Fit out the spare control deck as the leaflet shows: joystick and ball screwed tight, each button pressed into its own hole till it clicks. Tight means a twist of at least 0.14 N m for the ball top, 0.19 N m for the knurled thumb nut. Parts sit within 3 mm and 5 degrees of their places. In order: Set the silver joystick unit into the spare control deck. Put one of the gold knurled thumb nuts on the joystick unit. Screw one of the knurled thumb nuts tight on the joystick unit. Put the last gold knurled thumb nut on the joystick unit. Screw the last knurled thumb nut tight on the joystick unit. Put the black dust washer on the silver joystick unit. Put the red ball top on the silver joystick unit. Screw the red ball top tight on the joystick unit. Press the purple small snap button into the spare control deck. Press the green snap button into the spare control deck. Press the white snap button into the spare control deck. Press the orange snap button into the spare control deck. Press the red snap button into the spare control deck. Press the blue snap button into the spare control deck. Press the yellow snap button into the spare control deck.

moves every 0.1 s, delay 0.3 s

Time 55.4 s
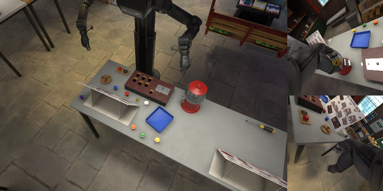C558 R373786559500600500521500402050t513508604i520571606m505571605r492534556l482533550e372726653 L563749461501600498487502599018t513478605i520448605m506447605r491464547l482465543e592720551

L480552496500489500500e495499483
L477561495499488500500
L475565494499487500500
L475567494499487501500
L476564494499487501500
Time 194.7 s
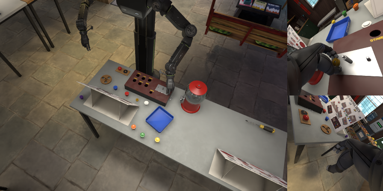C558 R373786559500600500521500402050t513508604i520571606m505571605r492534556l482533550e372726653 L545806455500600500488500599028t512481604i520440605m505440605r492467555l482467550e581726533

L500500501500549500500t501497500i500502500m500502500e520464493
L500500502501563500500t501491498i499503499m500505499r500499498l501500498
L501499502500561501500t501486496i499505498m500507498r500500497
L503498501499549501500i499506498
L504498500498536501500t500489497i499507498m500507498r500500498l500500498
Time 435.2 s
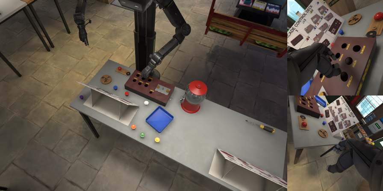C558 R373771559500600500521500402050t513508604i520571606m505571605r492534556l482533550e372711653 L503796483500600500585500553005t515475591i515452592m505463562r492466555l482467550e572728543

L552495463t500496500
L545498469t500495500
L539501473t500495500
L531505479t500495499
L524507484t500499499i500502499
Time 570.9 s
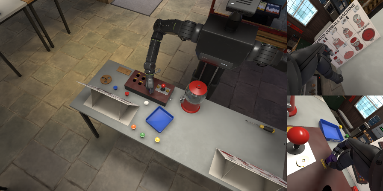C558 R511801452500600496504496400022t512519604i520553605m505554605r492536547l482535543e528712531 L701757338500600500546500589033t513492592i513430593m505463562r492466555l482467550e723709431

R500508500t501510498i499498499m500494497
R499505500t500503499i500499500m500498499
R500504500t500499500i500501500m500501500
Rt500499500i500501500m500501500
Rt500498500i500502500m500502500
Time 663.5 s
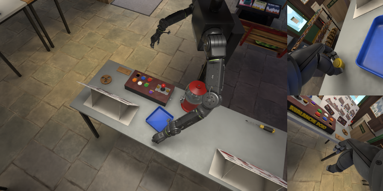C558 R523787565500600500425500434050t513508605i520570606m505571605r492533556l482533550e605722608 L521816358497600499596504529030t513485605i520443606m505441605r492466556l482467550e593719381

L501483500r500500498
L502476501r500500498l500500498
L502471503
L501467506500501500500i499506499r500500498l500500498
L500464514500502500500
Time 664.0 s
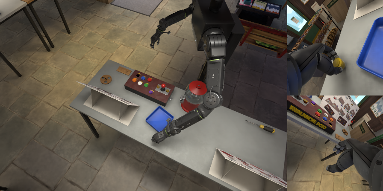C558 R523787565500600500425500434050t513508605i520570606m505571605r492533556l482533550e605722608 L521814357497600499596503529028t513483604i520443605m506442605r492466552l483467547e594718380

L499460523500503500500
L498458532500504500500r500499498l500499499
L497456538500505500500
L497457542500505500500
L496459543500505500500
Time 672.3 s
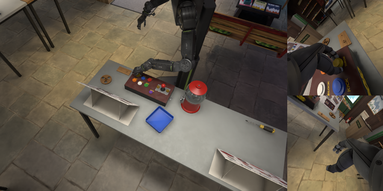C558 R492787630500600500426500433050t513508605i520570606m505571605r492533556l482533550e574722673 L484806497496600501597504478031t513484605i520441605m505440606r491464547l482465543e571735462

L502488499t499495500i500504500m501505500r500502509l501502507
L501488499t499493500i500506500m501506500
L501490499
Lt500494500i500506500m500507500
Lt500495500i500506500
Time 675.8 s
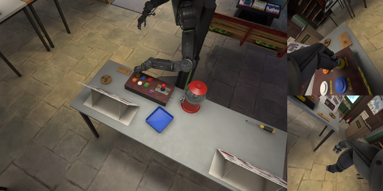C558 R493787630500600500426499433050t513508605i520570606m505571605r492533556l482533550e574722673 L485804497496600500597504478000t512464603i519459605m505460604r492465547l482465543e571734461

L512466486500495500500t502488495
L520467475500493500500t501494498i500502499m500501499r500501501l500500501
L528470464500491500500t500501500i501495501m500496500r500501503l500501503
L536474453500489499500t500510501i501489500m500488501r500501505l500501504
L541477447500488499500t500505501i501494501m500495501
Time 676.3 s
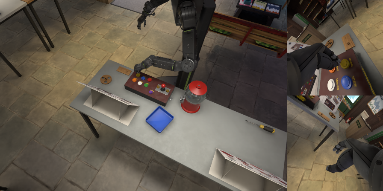C558 R492787630500600500426500433050t513508605i520570606m505571605r492533556l482533550e574722673 L486795495497600500598503481000t513464604i519459605m505460604r492464547l482465543e574731457

L543479443500488499500t500509501i500493500m500492501
L544480441500488499500t500503500i500498499m500498500r500500502l500500501
L544480439500488499500t500508500i499493499m500492500l500500501
L545480438499488499500t500502500i500498500m500498500r500500502l500500501e543451495
L545481436499488499500t500506500i500494500m500494500r500501502l501501503e549464509
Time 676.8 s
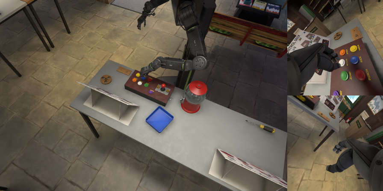C558 R492787629500600500426500433050t513508605i520570606m505571605r492533556l482533550e574722673 L500785476497600501600503495010t513472605i520449606m505449606r492466552l482466547e587716448

L545482436499488499500t500503500i500498500m500498500e556484526
L544483436499487499500t500508500i500492500m500492500l500500501e556501539
L545483436499487499500t500512500i500488500m500488500e551510544
L545483437499487499500t500513500i500487500m500487500e542511542
L546483437499487499500e533511538
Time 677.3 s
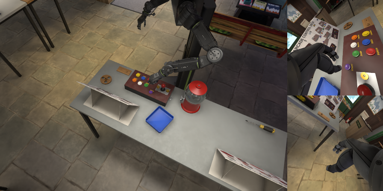C558 R492787629500600500426500433050t513508605i520570606m505571605r492533556l482533550e574722673 L517778453498600501599502511023t513478605i520443605m506443605r492467555l482467550e604699447

L547483438499487499500e526511534
L546483440500488499500m500499500e519515531
L541485447500489500500e511520527
L533488456500491500500e504523522
L523491468500493500500e499521515
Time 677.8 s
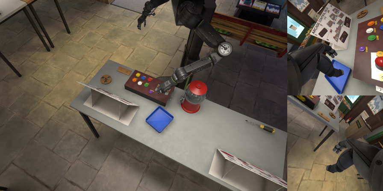C558 R492787630500600500426500433050t513508605i520570606m505571605r492533556l482533550e574722673 L534771430499600500596501527050t512492605i520429605m506429605r492467555l482467550e620702461

L515494479e498516510
L509497489
hold
hold
hold
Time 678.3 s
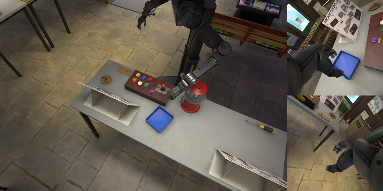C558 R492787629500600500426500433050t513508605i520570606m505571605r492533556l482533550e574722673 L545767415499600501593500537050t512492605i520429605m506429605r492467555l482467550e622709469

hold
hold
hold
L499500500
hold
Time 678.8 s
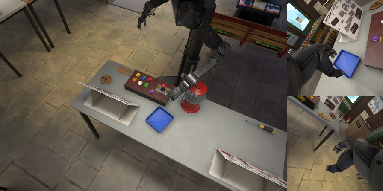C558 R492787629500600500426500433050t513508605i520570606m505571605r492533556l482533550e574722673 L546767415500600500593500537050t512492605i520429605m506429605r492467555l482467550e622710470

hold
L499500500
hold
hold
hold
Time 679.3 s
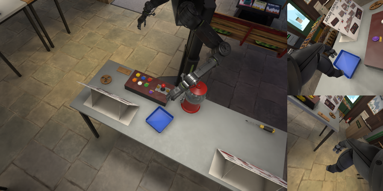C558 R492787629500600500426500433050t513508605i520570606m505571605r492533556l482533550e574722673 L546767414500600500593500537050t512492605i520429605m506429605r492467555l482467550e622711470

done
